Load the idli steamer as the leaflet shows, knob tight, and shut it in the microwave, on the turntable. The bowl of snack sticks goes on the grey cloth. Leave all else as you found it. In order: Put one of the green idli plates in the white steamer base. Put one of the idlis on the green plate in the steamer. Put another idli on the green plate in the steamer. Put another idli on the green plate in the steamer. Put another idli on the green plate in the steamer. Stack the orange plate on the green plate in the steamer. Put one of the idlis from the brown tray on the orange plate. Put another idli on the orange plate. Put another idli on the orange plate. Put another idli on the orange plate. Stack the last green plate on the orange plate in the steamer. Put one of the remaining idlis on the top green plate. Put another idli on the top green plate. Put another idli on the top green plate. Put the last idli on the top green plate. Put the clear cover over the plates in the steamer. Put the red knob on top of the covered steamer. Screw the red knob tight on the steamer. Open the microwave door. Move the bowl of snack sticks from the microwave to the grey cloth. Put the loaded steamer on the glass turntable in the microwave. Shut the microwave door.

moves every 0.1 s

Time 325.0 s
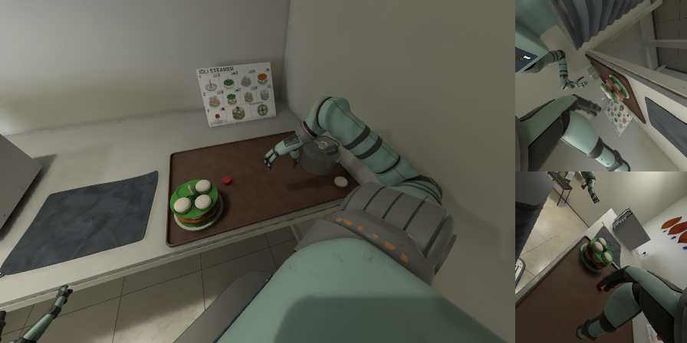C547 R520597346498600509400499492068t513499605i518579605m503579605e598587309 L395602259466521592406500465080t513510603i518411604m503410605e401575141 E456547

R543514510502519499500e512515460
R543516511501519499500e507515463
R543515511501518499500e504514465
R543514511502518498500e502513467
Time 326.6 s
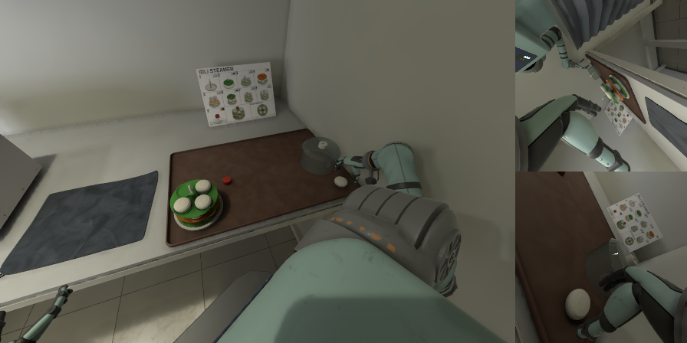C547 R587625361514598510444500583068t513499605i518579605m503579605e593608272 L395602259466521592406500465080t513510603i518411604m503410605e401575141 E456547

R499502500
hold
hold
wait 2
R498499500
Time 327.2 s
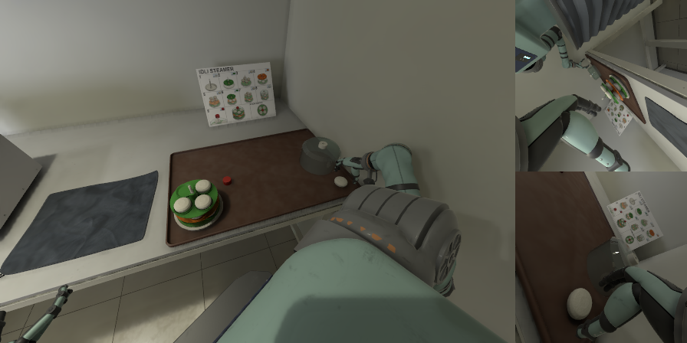C547 R587626361515598510445500583068t513499605i518579605m503579605e592609272 L395602259466521592406500465080t513510603i518411604m503410605e401575141 E456547

R498499501
hold
R499499500
hold
hold
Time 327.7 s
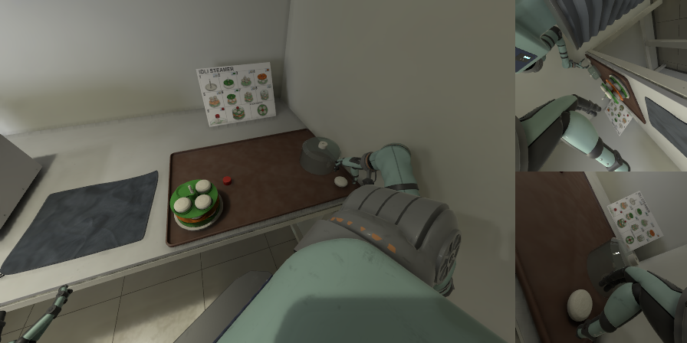C547 R587626361515598510445500583068t513499605i518579605m503579605e592609272 L395602259466521592406500465080t513510603i518411604m503410605e401575141 E456547

R499511501
R498521501500501500500t500502500i500498500m500497500e484513498
R498519500t500501500i500499500m500499500
R498513499t500506501i500496501m500498500
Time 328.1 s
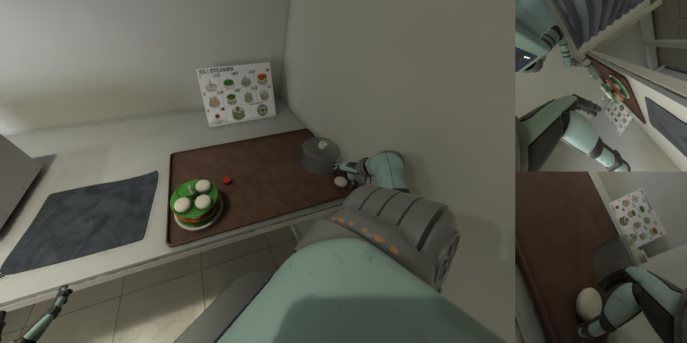C547 R586633362515598510445500584065t513500605i518578605m503578605e587613271 L395602259466521592406500465080t513510603i518411604m503410605e401575141 E456547

R499507499t500502500i500498500m500498500
Rt500503500i500498500
Rt500506500i500496500m500497500
Rt500501500i500498500m500497500
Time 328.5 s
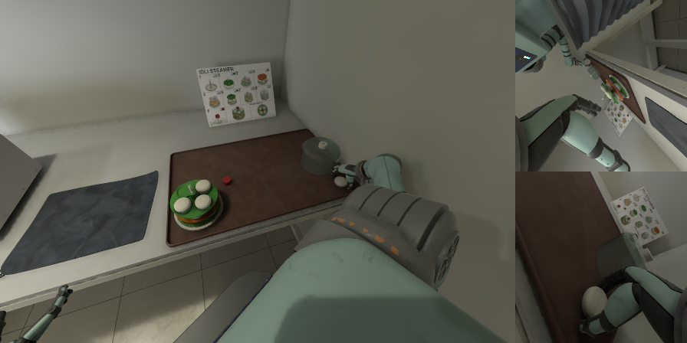C547 R586635361515598510445500584058t513504605i518575606m503576605e586613271 L395602259466521592406500465080t513510603i518411604m503410605e401575142 E456547

Rt500505500i500493500m500492500
Rt500508499i500490499m500489500
Rm500495500
Rt500498500i500496500m500495500
